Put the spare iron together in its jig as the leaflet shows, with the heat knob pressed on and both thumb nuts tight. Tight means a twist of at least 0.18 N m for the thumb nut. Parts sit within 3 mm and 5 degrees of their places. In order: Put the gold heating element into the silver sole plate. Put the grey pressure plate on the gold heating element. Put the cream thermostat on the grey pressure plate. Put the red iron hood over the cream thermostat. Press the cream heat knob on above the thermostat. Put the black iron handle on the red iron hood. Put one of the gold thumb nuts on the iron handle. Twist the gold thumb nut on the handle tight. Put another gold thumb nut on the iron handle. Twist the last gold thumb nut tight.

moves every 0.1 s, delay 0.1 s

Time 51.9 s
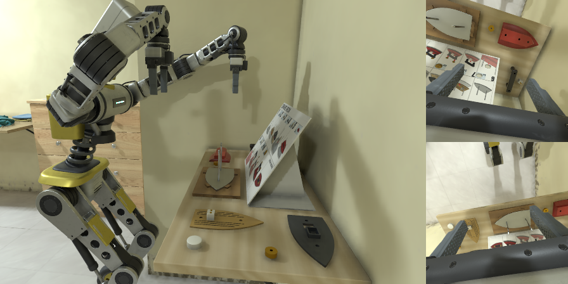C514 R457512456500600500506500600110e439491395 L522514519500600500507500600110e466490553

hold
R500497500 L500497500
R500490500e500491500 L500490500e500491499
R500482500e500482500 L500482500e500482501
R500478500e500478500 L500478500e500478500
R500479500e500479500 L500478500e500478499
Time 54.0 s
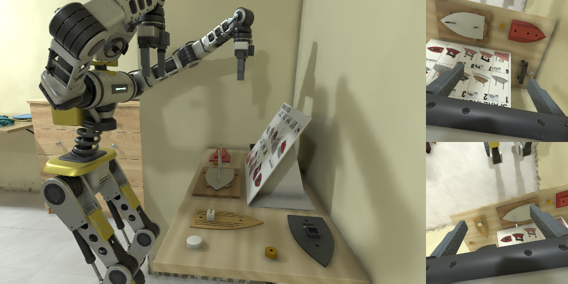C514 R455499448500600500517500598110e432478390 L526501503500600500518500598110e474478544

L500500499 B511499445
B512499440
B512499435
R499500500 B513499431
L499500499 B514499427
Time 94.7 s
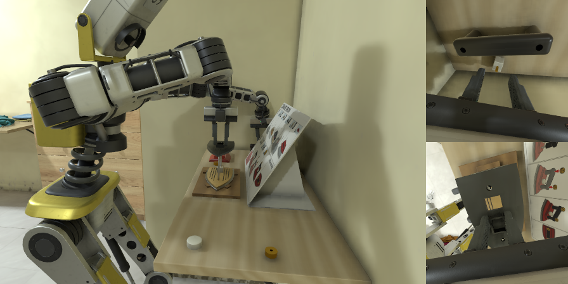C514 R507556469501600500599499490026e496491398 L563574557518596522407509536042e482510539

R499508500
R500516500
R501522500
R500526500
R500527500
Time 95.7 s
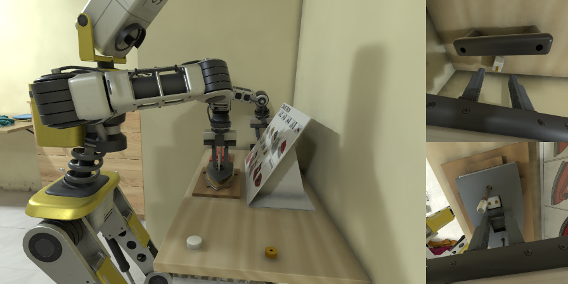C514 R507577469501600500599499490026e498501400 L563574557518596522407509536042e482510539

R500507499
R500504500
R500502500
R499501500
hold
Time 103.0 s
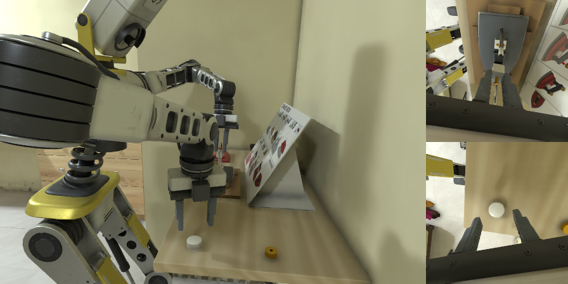C514 R491577375497599510596500528054e462503307 L506565468494597476598501480018e475494543

L501520497499493499500
L500512499
L500506499
hold
L500501500
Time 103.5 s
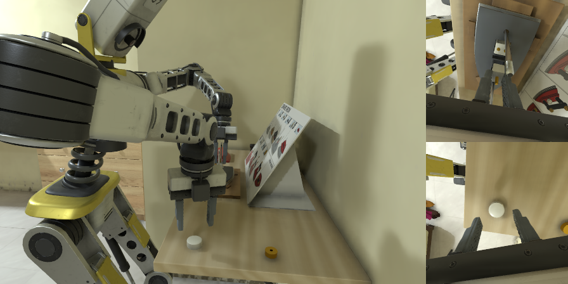C514 R491577375497599510596500528054e462503307 L507573466497597475599500489018e478497542

hold
hold
L500501500501499501500
L500503500
L500504500e502498497
L500505500
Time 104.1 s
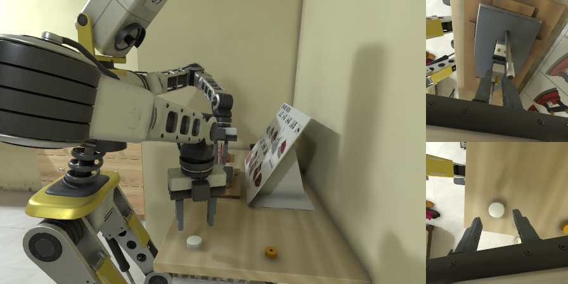C514 R491577375497599510596500528054e462503307 L507574466497597476599501490018e478498541

L500505500
L499506500
L500505500
L500503500
hold
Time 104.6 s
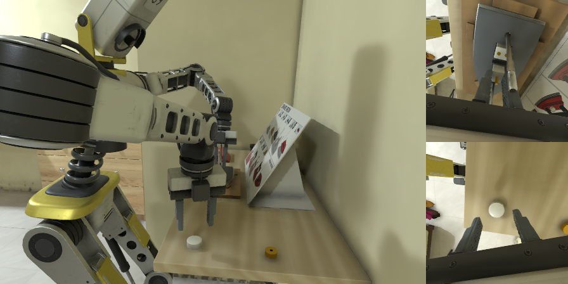C514 R491577375497599510596500528054e462503307 L506577466497597476600501490018e479498541

hold
L500500500
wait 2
L500501500
L500503500
L500503500
L500502499
hold
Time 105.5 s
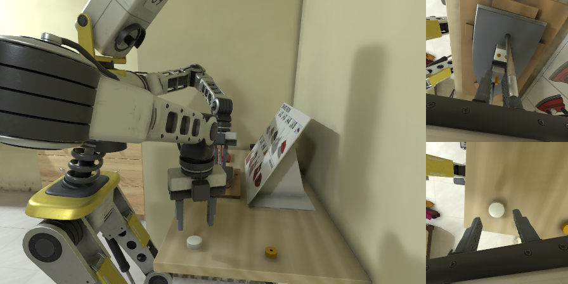C514 R491577375497599510596500528054e462503307 L506578466497597476599501490018e479498540

L500501500
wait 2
L500501500500500500540
L500501500500500500540
L500501500500500500537
hold
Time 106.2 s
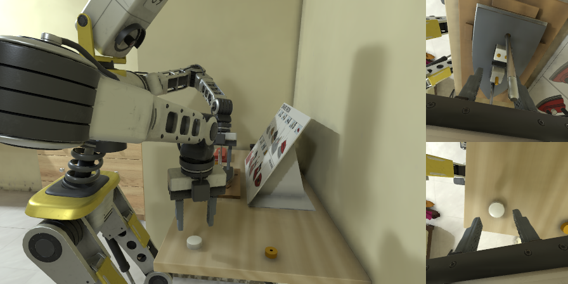C514 R491577375497599510596500528054e462503307 L506578466497597476599501490059e480499540

hold
hold
L500497500
L500492500
L501483503
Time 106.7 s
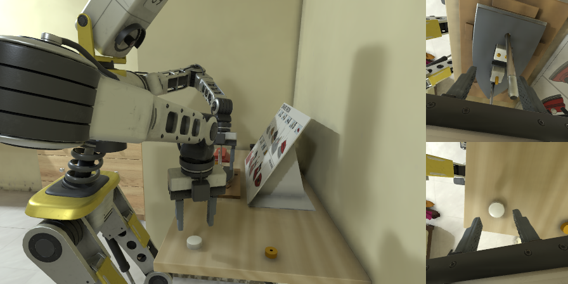C514 R491577375497599510596500528054e462503307 L506577466497597476599501490070e479499540

L502471508501500500500
L502467517502500500500
L502471529503500500500
L503479540504501499500
L504489548505501499500e469504520
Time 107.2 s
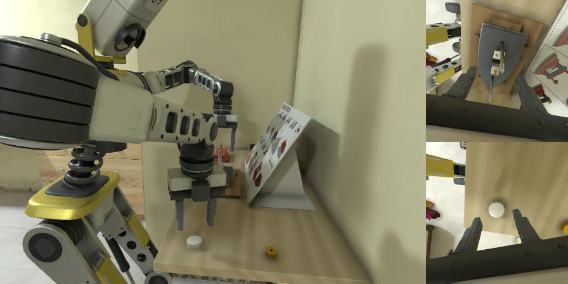C514 R491577375497599510596500528054e462503307 L507562476497598479599501490070e471495546

L504497552505500500500
L504502552506500500500
L504505552506500499500
L505507552506500499500
L505510552506501500500
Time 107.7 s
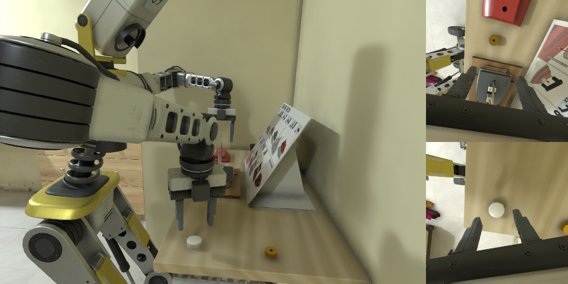C514 R491577375497599510596500528054e462503307 L509562504499599488599500489070e454501555

L505514552506501500500
L504516549505500499500
L502516546505500499500
L502515539505500499500
L503514530504500499500
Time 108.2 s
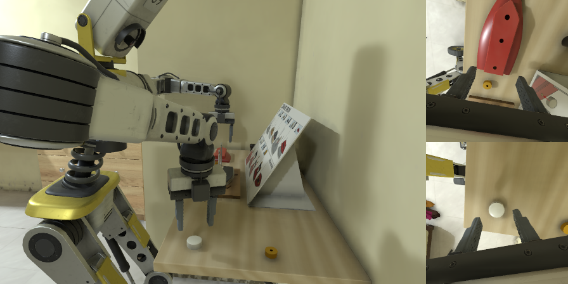C514 R491577375497599510596500528054e462503307 L510569531499600497599501488070e443509558

L503512520
L501508511
L500504504501500500500
L500502501
hold
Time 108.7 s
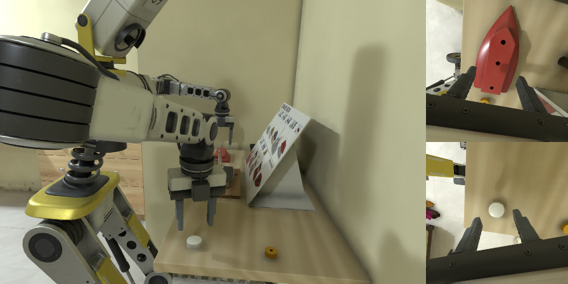C514 R491577375497599510596500528054e462503307 L510574539499600500599501488070e441510559

hold
L500503500
L500508500
L499514500
L499518500
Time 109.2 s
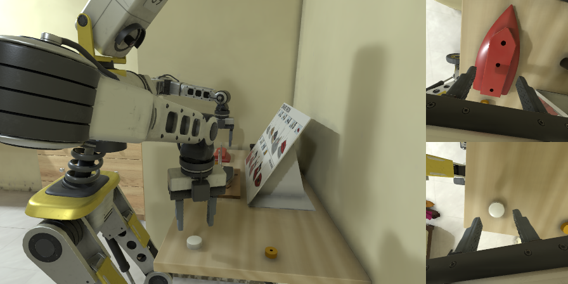C514 R491577375497599510596500528054e462503307 L510577539499600500599501488070e442510559

L499517500
L500515500
L500510500
L500505499
L499502499
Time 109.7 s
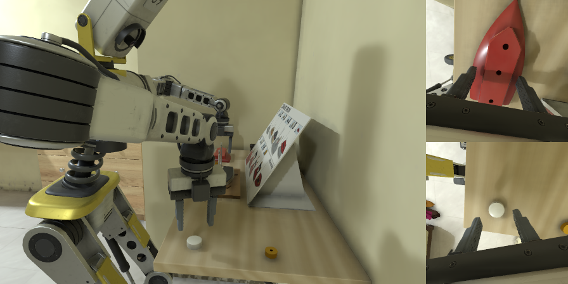C514 R491577375497599510596500528054e462503307 L510584539499600500599501488070e443511558

L499501500
hold
hold
L500500500500500500460
L500500500500500500460
L500500500500500500460
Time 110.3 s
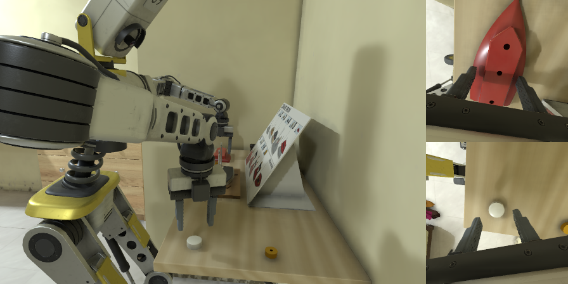C514 R491577375497599510596500528054e462503307 L510585539500600500599501488068e443511558

L500500500500500500490
L500499500500500500490
L500496499500501500490
L501490498500504500500
L500480495500512500500
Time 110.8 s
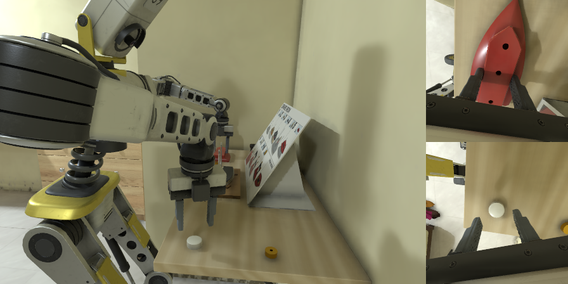C514 R491577375497599510596500528054e462503307 L510584539500600500599500487047e443511559

L499471491500521500500
L499466487500530500500
L499466483500536500500
L499468478500538500500
L498470475500539501500
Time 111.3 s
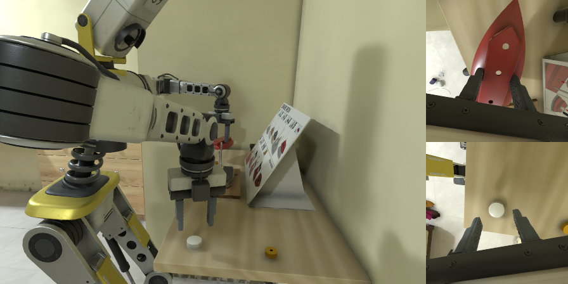C514 R491577375497599510596500528054e462503307 L509567532500600500579500439047e442510559

L497471473500539501500
L497472472500538500500
L498474471499539500500
L499476469499539500500
L499478468500538500500e519483492
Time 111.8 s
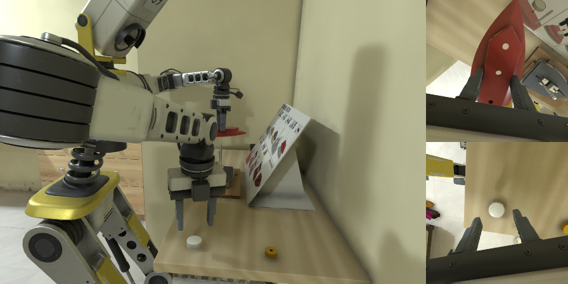C514 R491577375497599510596500528054e462503307 L508552516500600500516500401047e448505557

L499480466500539500500e520481490
L498481465500539500500e521482489
L497484464500538500500
L497488463499538500500
L497492462499539500500
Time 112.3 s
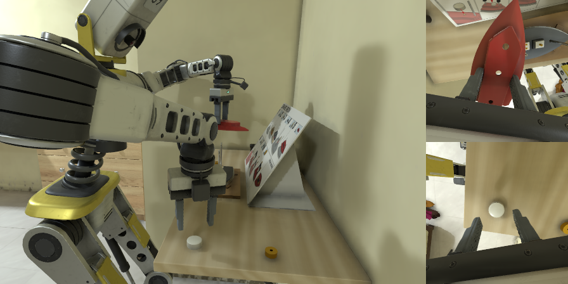C514 R491577375497599510596500528054e462503307 L508541497501600501444501417047e460496552

L497496461500539500500
L496501461500539500500e525487479
L496507463500538500500
L495514467500537500500
L497522475499532500500
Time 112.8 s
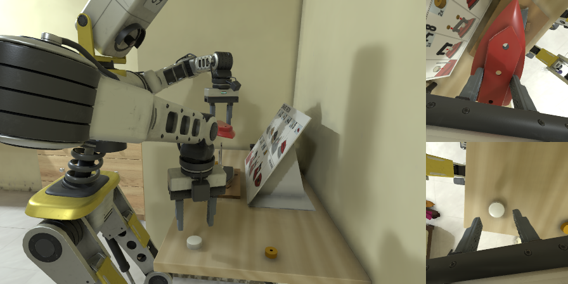C514 R491577375497599510596500528054e462503307 L506542475501600501403501478047e475489542

L499526483499525500500
L500525491500515500500
L500521497500506500500
L500514500
L500507500
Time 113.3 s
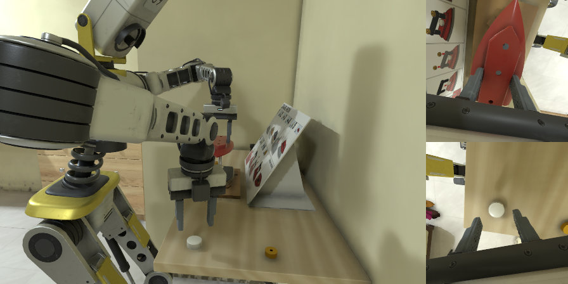C514 R491577375497599510596500528054e462503307 L506555469500600500401500511047e482494537

L501502500500500500500
hold
L500500500
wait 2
L500501500e499497500
L500503500
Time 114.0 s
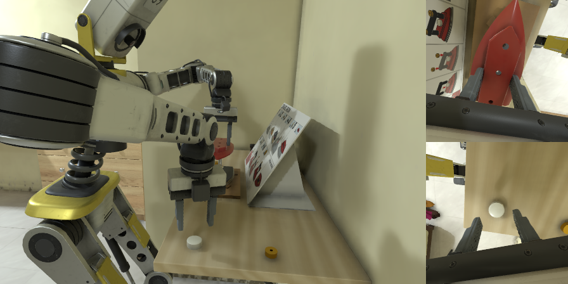C514 R491577375497599510596500528054e462503307 L506556469500600500401500511047e483495537

L501505499499500500500
L501506500
L500506501
L500505500
L500504500
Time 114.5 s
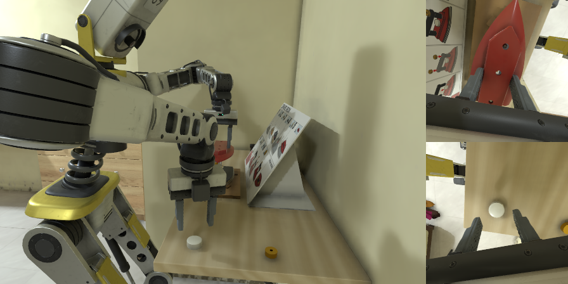C514 R491577375497599510596500528054e462504307 L506559469500600499401500511047e483496537

L500503500
hold
hold
hold
L500504500
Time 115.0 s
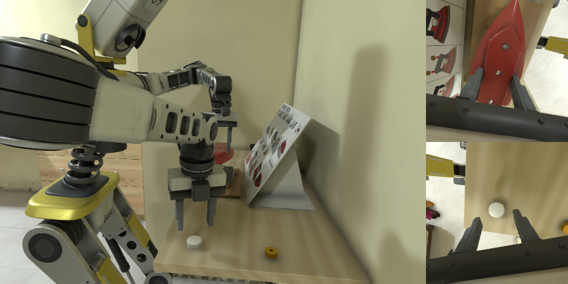C514 R491577375497599510596500528054e462504307 L507560469500600499401501511047e483496537

L500510500
L500517500
L501522500
L501523500
L501520500
